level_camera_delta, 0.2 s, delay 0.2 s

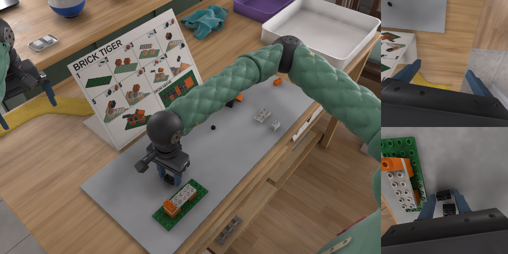R -73 802 538, 0 100 0, -84 0 55, 44. L -402 563 570, 0 100 0, -76 0 -64, 110. Camera 829, -1 74 67, 100 2 0

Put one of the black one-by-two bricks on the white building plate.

R500500500500500500474 L500500500
